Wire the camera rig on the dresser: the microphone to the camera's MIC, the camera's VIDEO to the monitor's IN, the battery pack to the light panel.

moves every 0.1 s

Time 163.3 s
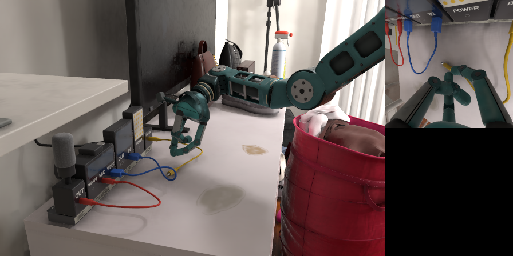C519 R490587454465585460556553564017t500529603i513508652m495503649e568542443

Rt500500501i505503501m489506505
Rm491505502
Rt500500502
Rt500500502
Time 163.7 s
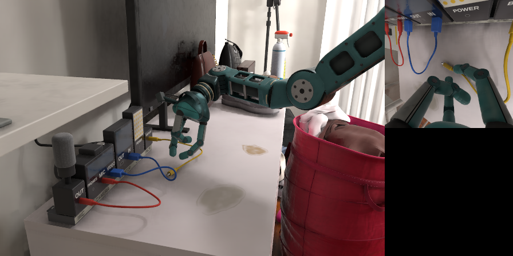C519 R490587454465585460556553564028t500529605i517510652m484509652e568542443

Rt500500502m498501501
hold
hold
R500511496497497503500
R500521492494494505500
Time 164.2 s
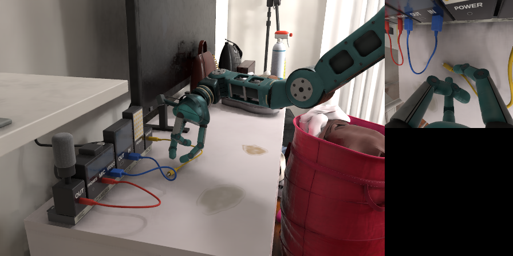C519 R490590453464583457553556564029t500529606i517510652m483510653e567542443

R499521492495495503500
R498514495
R498509497
R500506499
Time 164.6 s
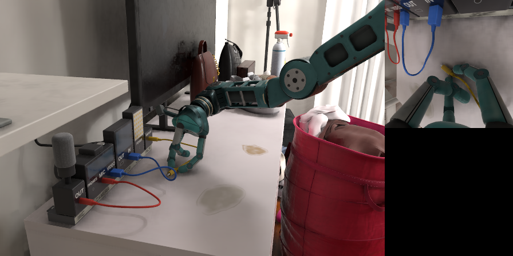C519 R489595451464581453550559564028t500529606i516509652m484509652e564537446

Ri501501501
R500505500i502501501m497502501
Ri503502503m496502502
Ri505503503m494503502
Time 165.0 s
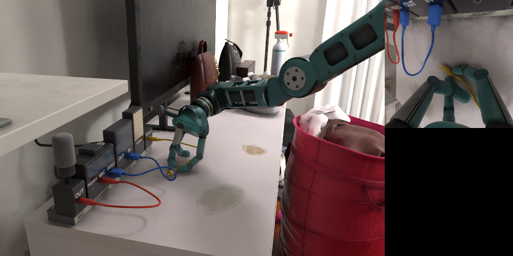C519 R489595451464581453549559564026t500529606i515509652m484509652e564536446

Ri494496500m506496500
Ri487492493m512493494
R501505499500500500500
R500503499
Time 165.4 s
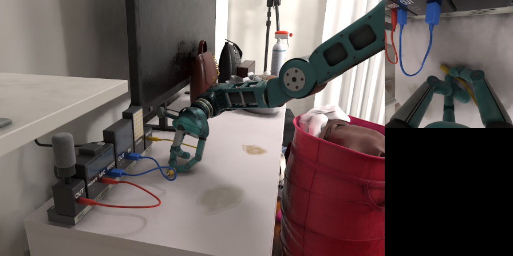C519 R489596451464581453549559564016t500529606i508505649m491505649e564537446

Rm505497498
hold
Rt500500498
Rt500499497
hold
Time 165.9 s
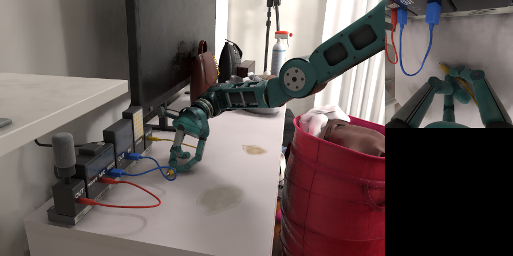C519 R490596451464581453549559564016t500529604i508505649m491505649e564537446

hold
hold
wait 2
R500497500
R500492500
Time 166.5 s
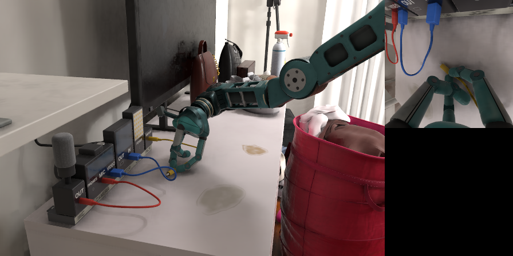C519 R490595451464581453549559564014t500528603i507504648m491505650e564537446

R500487502500503500500t500501502m506496497
R500484503500506500500t500500499i493496495m507496496
R500484504500507500500i491495495m508496496
R499486504500508500500i491495494m508495495
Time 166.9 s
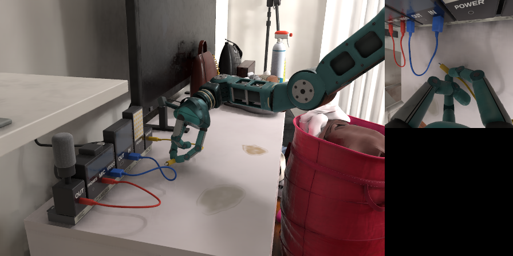C519 R489589452460581457555559560014t500528602i507504648m492505649e568543443

R499491503500507500500
R500495502500505500500t500500501
R500497501
hold
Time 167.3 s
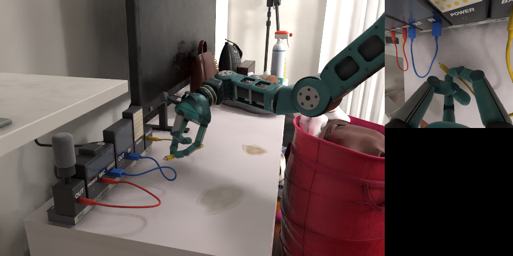C519 R489587453458581459558558556014t500528603i507504648m492505649e571546441

hold
hold
R497500502500508500500
R495499504501517499500
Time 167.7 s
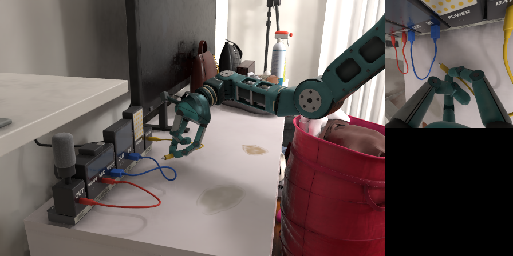C519 R488587454455581463563558552014t500528603i507504648m492505649e572547440

R494498505501524499500
R493497505501527499500
R493498505501528499500
R492498505501528498500
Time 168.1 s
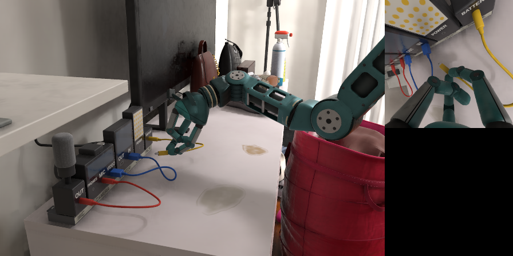C519 R485586457447583483579556525014t500528603i507504648m492505649e579555430

R492499506501528498500
R491499506501527497500
R491499505501527497500
R490498505500525498500
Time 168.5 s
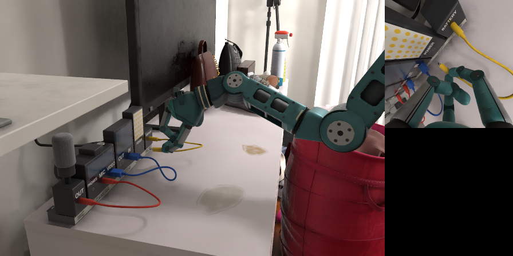C519 R481585460448585504585552493014t500528603i507504648m492504649e581559422

R491499503500520499500
R493499503500514499500
R494500503501509499500
R495501502501505499500
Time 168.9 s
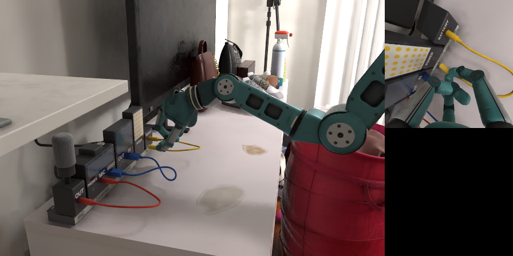C519 R478585462451586514583551477014t500528603i507504649m492504649e579559419

hold
R500500500500501500500
hold
R500500500
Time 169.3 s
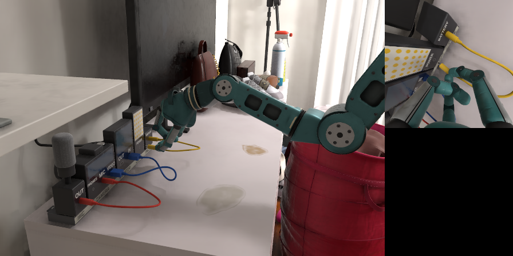C519 R478585462451586515582551476014t500528603i507504649m492504649e578558419

R499500500500500499500
R496500500499500496500
R494500500497500492500
R494500500
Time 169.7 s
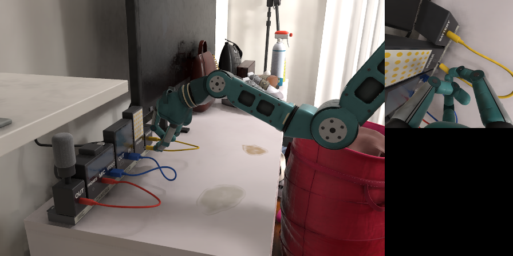C519 R476585462457589513586545475014t500528603i507504649m492504649e575556420

R496500501
hold
hold
R500500500
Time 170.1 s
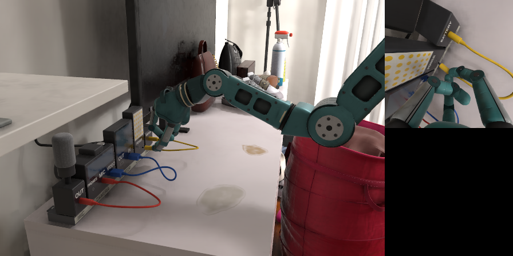C519 R476585462457590513586544475014t500528603i507504649m492504649e573555421

hold
hold
R499500500500499499500
R498500500
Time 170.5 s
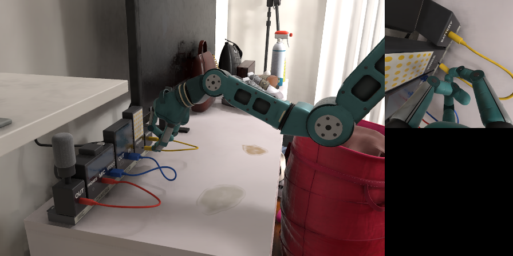C519 R475586462458590512587544476014t500528603i507504649m492504649e573555421

R496500501
R495500501
R494500501
R495500501
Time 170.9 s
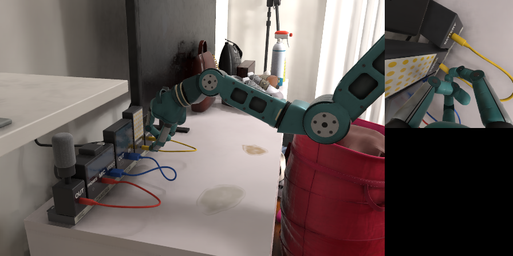C519 R474586462458590512587543476014t500528603i507504649m492504649e571554422

hold
hold
R497500501
hold
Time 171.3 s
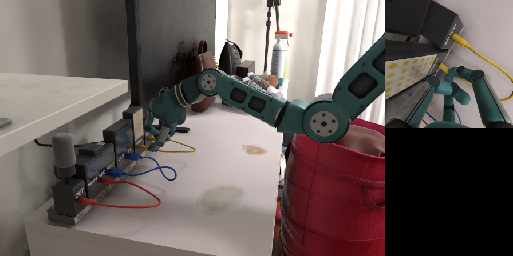C519 R473586462459590512587543476014t500528603i507504649m492504649e570554422

R496499502500500502500
R496499502501500504500
R496499502501500504500
R496498502502500504500
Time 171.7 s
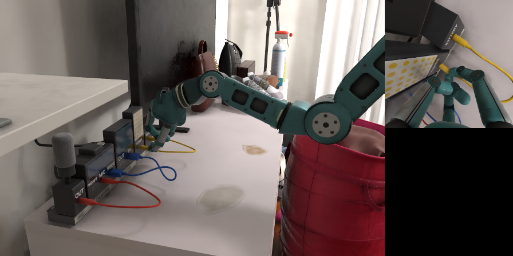C519 R473586463456589512585546476014t500528603i508504649m492505649e571554422

R493498502
R490499503t500500499
R487498504500500502500
R486498504
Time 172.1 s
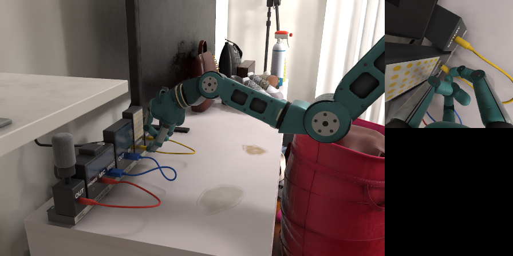C519 R472586463454588513585547476018t500528602i509505649m489506650e571554422

Rt500501501
R492502502t500501502
Rt500501502
hold
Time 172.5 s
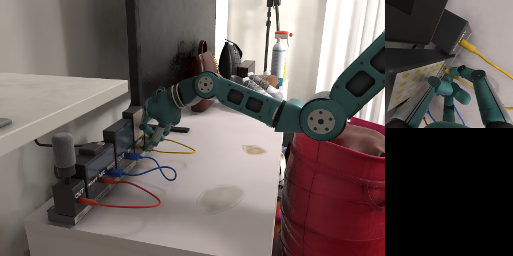C519 R469585464453587513584548476018t500529605i510506649m489506650e569553423

hold
hold
R500500500
R501500500
hold
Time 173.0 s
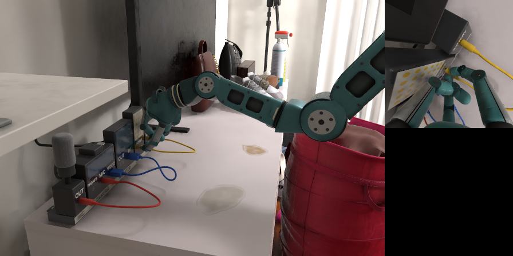C519 R469585464453587513584549476019t500529605i510506649m489506650e569553423

hold
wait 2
R502501500
hold
hold
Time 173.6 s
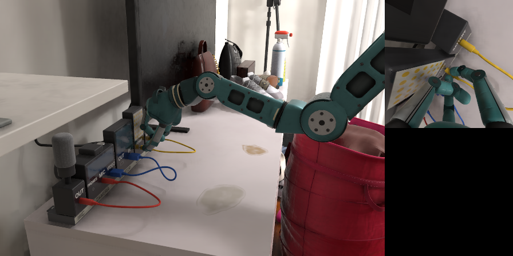C519 R469585464453587513584549477018t500529605i510506650m490506650e570553422

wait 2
Rt500499498i506504499m494504499
Rt500499499
hold
Ri507504500m493504499
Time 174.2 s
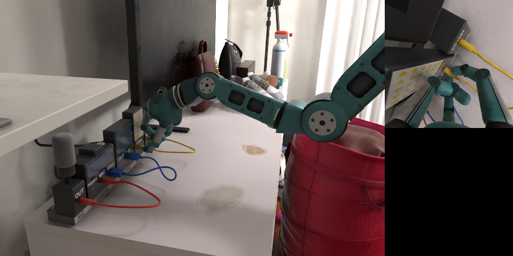C519 R470586464453587513584549476025t500529603i514508648m485509649e570553422

Rt500500501i504502502m496502502
Rt500501502i502501503m499501503
Ri499499502m502499502
Rt500501502i499499502m502499502
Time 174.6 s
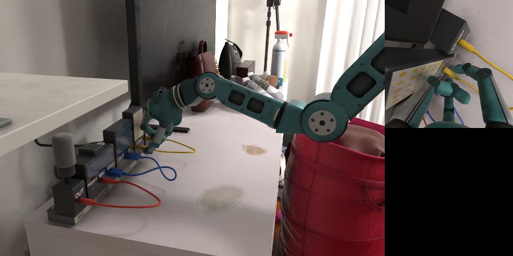C519 R470586464453587513584549476031t500529605i518510651m482511651e570553422

hold
hold
hold
hold
hold
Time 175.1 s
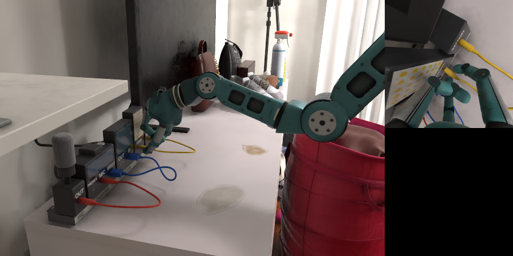C519 R470586464453587513584549476030t500530606i517510652m483510652e570553422

hold
R499499500
hold
hold
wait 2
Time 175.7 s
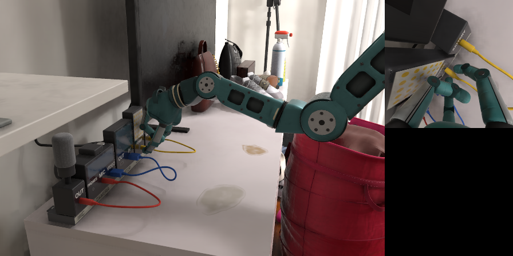C519 R469585464453587513584549476030t500530606i517510652m483510652e570553422

R504502499501500502500
R508503498502499505500
R510504497502499507500
R509503498501499507500
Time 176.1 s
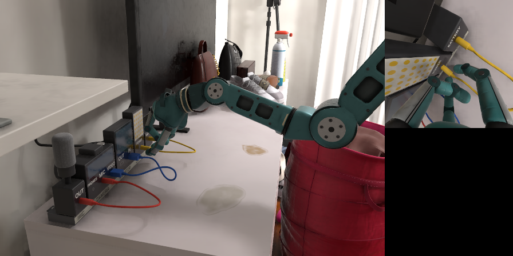C519 R472587463447583515581555479030t500530606i517510652m483510652e574556421

R506502499501500504500
R502502499
R500501499
hold
